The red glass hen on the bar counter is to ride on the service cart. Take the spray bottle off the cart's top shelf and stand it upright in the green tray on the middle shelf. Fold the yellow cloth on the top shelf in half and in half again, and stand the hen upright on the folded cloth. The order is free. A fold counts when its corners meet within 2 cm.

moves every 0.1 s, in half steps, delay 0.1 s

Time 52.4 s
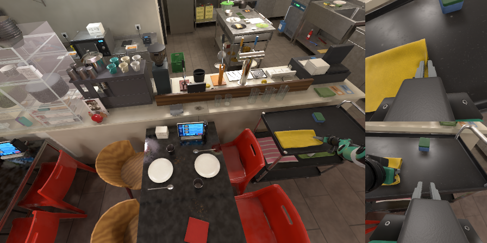C552 R792773395508562578600500490020e781722287 L761793423500574567598513486008e723713348

hold
hold
L491506497
hold
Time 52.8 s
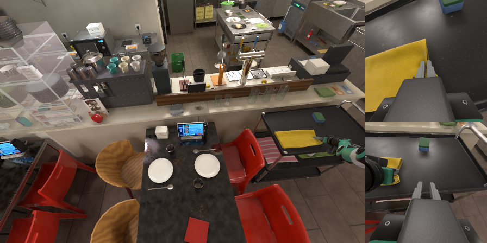C552 R792773395508562578600500490020e781722287 L760793423500574567598513486004e722715347

hold
hold
L490492498503498495500
L481484497507498491500
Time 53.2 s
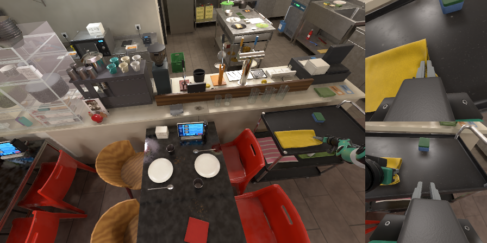C552 R792773395508562578600500490020e781722287 L760793423500574567598513485004e722715347

L473474496510496486500
L471466498514496484500
L469460499515494481500
L465458499517494479500
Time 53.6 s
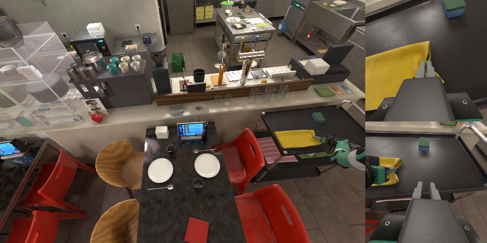C552 R792773395507562578600500490020e781722287 L757790423503571570599508487004e714721342

L457458498516494475500
L447458498516494471500
L439456497515494467500
L433458498513492466500
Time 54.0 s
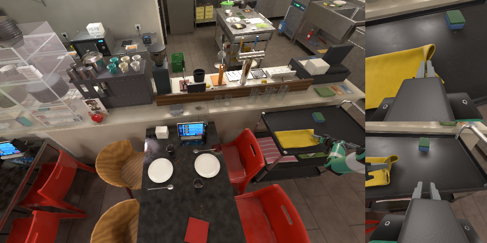C552 R792773395507562578600500491020e781722287 L751783423510565576599496490004e704727334

L427460497513492464500
L423466498508492462500
L415474497506492463500
L411480498504490463500
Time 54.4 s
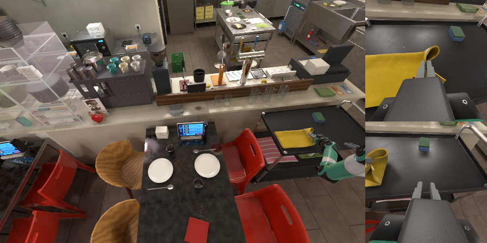C552 R792773395507562578600500491020e781722287 L740777422518558580597478494004e693731325

L405486498502490463500
L402492497500490464500
L400498497498490464500
L402504497497490464500
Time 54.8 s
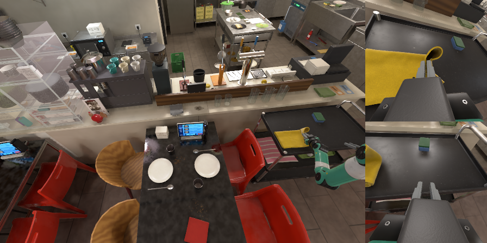C552 R792773395507562578600500491020e781722287 L726775422526553581591459497004e686732317

L407510498497490466500
L411518498497492466500
L415524499499494466500
L417526499499494466500
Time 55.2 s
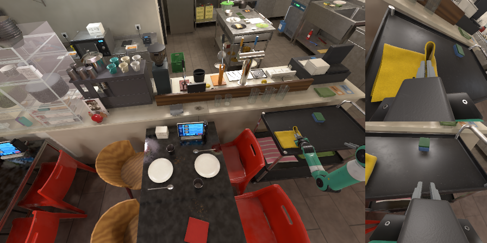C552 R792773395507562578600500491020e781722287 L711777421532550581582443503004e685731312

L423526500501496467500
L429524499501496467500
L441524499502496471500
L451522499502496473500
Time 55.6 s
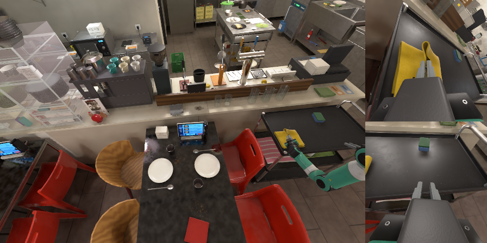C552 R792773395507562578600500490020e781722287 L699781421538544581571429505004e686732315

L460522500500498476500
L465522499501498478500
L470520501501498480500
L474518500502498484500
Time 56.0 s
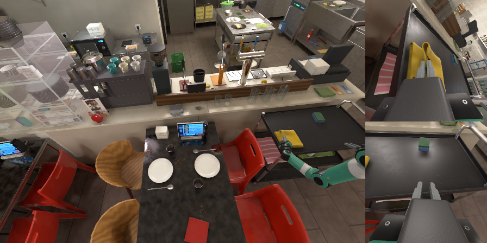C552 R792773395507562578600500490020e781722287 L692785421543538582560420505004e684731321

hold
L490506500
hold
L498502500500500498500
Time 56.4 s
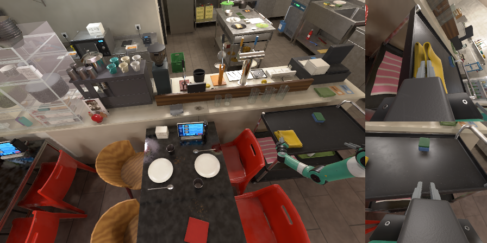C552 R792773395508562578600500490020e781722287 L689787421545534583554416505004e681731325

L500500500
L500500500
L500500500500500500515
L492496499500498500509
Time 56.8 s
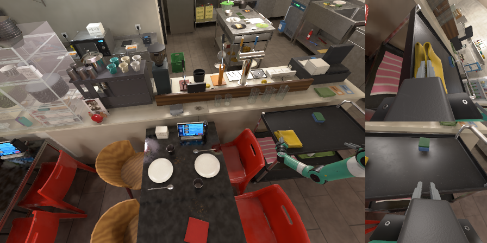C552 R792773395508562578600500490020e781722287 L689787421545534582554416505004e681731325

L481490497500496502500
L465484495499490504500
L452480491499488506500
L442474489500484512500
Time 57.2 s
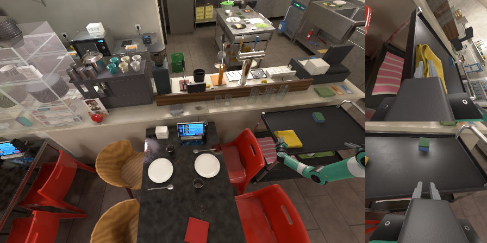C552 R792773395508562578600500490020e781722287 L686786421543535583554416506013e681731324

L441464485503486518500
L453450483504490528500
L469436481505496536500
L481426481504500542500
